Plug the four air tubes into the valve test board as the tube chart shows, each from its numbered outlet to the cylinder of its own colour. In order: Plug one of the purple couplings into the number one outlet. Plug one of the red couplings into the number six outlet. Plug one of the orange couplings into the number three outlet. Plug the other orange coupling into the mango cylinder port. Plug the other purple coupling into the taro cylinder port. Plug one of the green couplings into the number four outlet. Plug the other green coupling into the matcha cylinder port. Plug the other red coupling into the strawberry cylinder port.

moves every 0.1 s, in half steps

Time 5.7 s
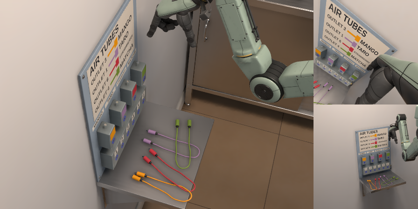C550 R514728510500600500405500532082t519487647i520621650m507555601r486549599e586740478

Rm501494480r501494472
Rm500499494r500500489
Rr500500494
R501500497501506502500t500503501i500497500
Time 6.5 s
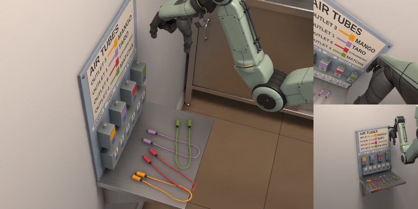C550 R513729509494600500413495550065t520497649i520611650m508552590r487548580e588744473

R494544479501544515500t500510500i500492500
R493558472501546515500t500511500i500490496
R491570469500546513500t500510496i500489490
R488578466500544513500t500511489i501490485
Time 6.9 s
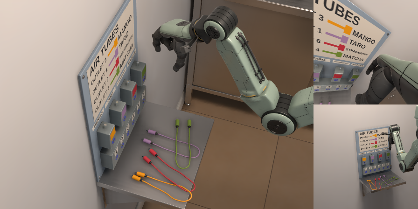C550 R511744503482598504440486579042t520512647i520596643m508552590r487548580e594755460

R487582464500542513500t501510484i502491485
R487584464502540513500t502507485i502491490
R489584465502538513500t502507490i502491496
R489584465499538512500t501508495i501491499
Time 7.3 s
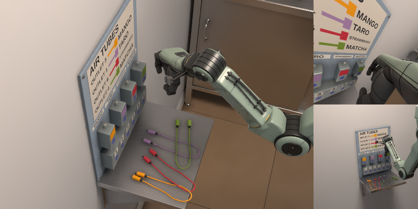C550 R508759496475596510464482592028t522522630i522585631m508552590r487548580e602764447

R488584466499538512500t500510498i500495500
R486584467501536511500t500508500i500497500
R488582466502536513500t500502501
R488582466500536513500t500500499i501492498m500500498r500500498
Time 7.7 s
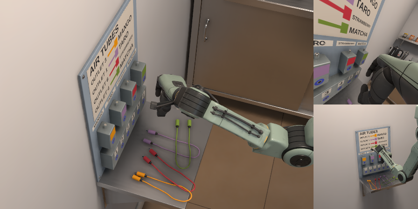C550 R505780488470594519497480598016t522531629i523580631m508552590r487548580e606767440

R488584466500538513500t500497500i500499500m500501500r500501500
R487584469499540512500t500501499m500500501
R488582470498542514500t500503500m500500501r500500501
R488578472498542514500
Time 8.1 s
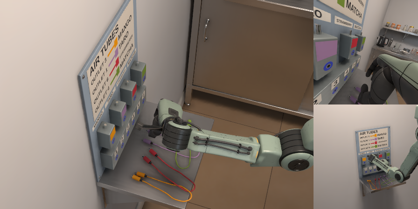C550 R502796483468591527525481595015t522532629i523579631m508553590r487549580e602765435

R491568478499540512500
R493558481499538512500
R496544487499534512500
R498532492498528510500
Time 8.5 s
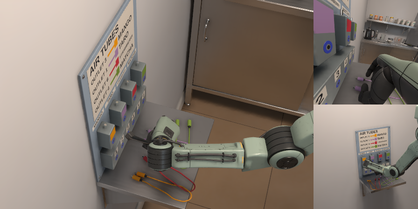C550 R501810479469587537555485582013t522534629i523579631m508552590r487548580e592758432

R500520496496522506500
R501512497497514504500
R500504500499508503500
R500502500
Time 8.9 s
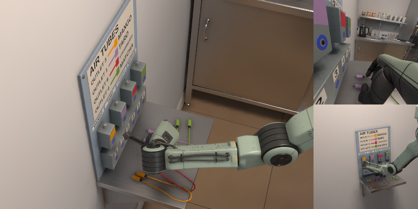C550 R501813478469587539563488576013t522534629i523579631m508552590r487548580e586753432

hold
hold
R491508504495498503500
R484516508492498506500
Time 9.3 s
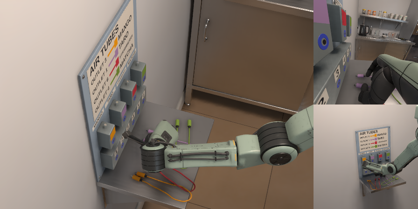C550 R499814479468587537563491577013t522534629i523579631m508552590r487548580e586753433

R483520511489498510500
R487524509487496511500
R492526506
R496522502495498503500
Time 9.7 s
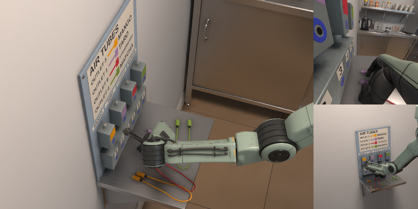C550 R497819480463587531562499578013t522534629i523579631m508552590r487548580e586753435

R496514496
R496512493500500500500
R496510493
R497512495
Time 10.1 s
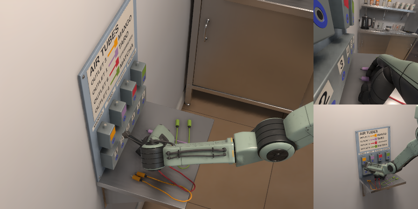C550 R496822479462588530562500578013t522534629i523579631m508552590r487548580e584752434

R499508498
R500504500
hold
hold
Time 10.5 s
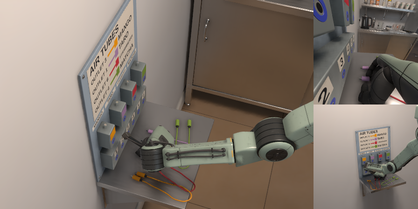C550 R496823479462588530562500578013t522534629i523579631m508552590r487548580e584751434

hold
hold
hold
Rt500502500i500498500
R500502500t500505500i500495500
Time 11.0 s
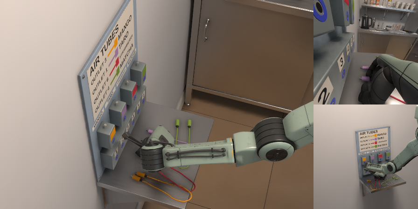C550 R496823479462588530562500578013t522534629i523579631m508552590r487548580e584751434

Ri501495500
Ri501495500
Ri501495500
Rt500501500i501495500
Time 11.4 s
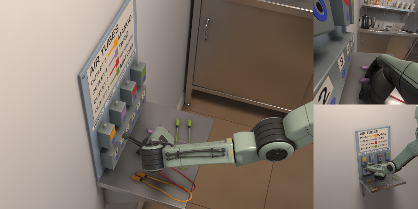C550 R496823479462588530562500578005t522539628i524573631m508552589r487548580e584751434

Rt500502500i500495500
Rt500498500i500499499
Rt500503499i500496498m500500499r500500499
Rt500507497i501493496m500500496r500500496
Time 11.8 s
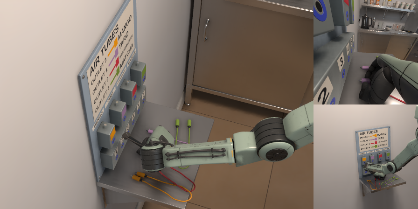C550 R496823479462588530562500578003t523538628i524570630m508552589r487548579e584751434

Rt501509497i502491496
Rm500500496r500500496
Rt500505498i501495498m500500496r500500497
Rt500503499i500497500m500500496r500500497
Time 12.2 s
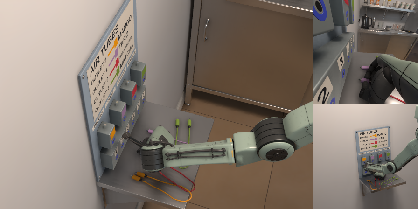C550 R496823479462588530562500578001t523540628i525567629m508552585r487548575e584751434

Ri500497499m500500496r500501497
Rm500500496r500501497
Rm500500496r500501497
Rm500501497r500501497
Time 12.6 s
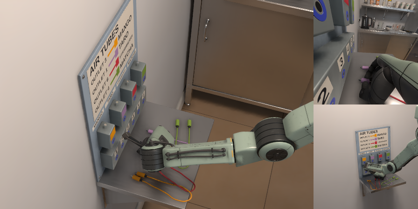C550 R496823479462588530562500578001t523540629i525567630m508553579r487550571e584751434

R500494500t500506497i501494497m500501499r500501498
R500484500t501510495i502491495r500501499
R503468496i502490495m500501499r500501499
R510452493498498501500t501511495i502490495
